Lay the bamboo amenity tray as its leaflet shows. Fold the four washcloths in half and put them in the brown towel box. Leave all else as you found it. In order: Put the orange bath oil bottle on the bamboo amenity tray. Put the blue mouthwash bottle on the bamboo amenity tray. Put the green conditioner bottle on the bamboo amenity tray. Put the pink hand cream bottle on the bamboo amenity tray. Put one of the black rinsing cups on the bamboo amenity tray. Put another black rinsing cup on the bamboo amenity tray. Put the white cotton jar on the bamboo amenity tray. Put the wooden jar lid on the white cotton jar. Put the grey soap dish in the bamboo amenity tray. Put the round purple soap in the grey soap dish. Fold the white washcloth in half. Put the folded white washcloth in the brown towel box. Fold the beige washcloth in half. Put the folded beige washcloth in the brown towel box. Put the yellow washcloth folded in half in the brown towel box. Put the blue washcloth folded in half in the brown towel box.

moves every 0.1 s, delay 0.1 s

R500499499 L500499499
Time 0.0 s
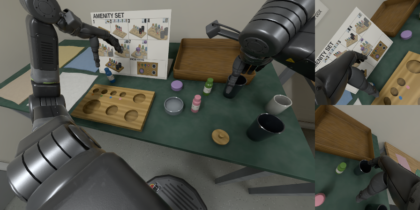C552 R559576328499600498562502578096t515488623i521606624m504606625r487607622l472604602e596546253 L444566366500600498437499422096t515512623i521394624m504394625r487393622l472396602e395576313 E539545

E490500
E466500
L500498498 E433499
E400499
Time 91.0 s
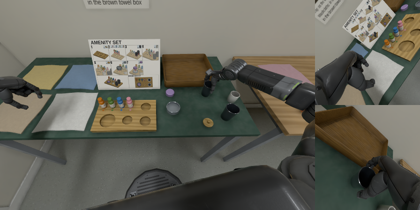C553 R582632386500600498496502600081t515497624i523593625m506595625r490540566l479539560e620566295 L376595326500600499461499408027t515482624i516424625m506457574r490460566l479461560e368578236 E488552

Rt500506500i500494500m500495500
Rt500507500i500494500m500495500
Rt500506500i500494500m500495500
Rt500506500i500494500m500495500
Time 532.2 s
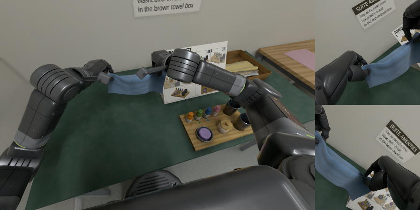C553 R500583356488593535471463588000t515537623i517554624m506545563r490543556l478542551e586578319 L454585347518591537501538407000t516448621i515429625m507455563r490457556l478458551e397601270 E488552

hold
hold
L500499498
hold
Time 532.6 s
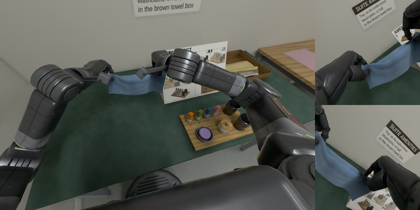C553 R500583356488593535471463588000t515537623i517554624m506545563r490543556l478542551e586578319 L454585347518591537501538407000t516448621i515429625m507455563r490457556l478458551e397601270 E488552

hold
L500499499
hold
Le495494499
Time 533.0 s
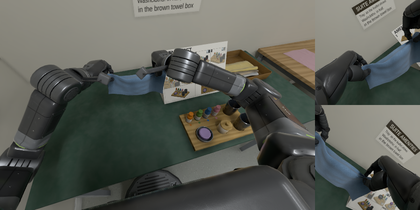C553 R500583356488593535471463588000t515537623i517554624m506545563r490543556l478542551e586578319 L454585347518591537501538407000t516448621i515429625m507455563r490457556l478458551e397601270 E488552

Le484484499
Le476474499
Le475469499
Le477468498
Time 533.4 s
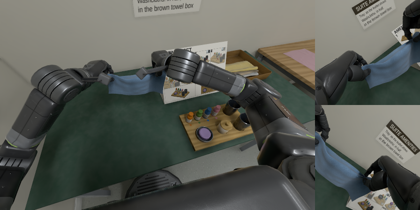C553 R500583356488593535471463588000t515537623i517554624m506545563r490543556l478542551e586578319 L454585347518591537501538407000t516448621i515429625m507455563r490457556l478458551e392595269 E488552

Le479468498
hold
Le494489499
hold
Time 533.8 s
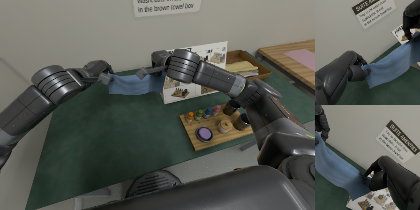C553 R500583356488593535471463588000t515537623i517554624m506545563r490543556l478542551e586578319 L454585347518591537501538407000t516448621i515429625m507455563r490457556l478458551e384584269 E488552

hold
hold
hold
B500499500
B500496500
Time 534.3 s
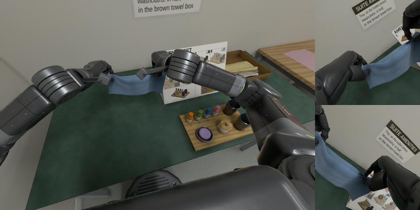C553 R500583356488593535471463588000t515537623i517554624m506545563r490543556l478542551e586578319 L454586347518591537501538407000t516448621i515429625m507455563r490457556l478458551e383583269 E488552

B500491500
B501486500
R503499500500500501500 B501480501
B501475501
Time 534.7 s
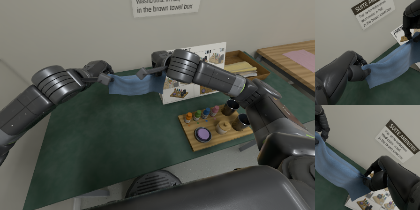C553 R501583356488593535470463588000t515537623i517554624m506545563r490543556l478542551e587578319 L454586347518591537501538407000t516448621i515429625m507455563r490457556l478458551e384583269 E488552

B501470501
B501465501
B501460501
B501456501
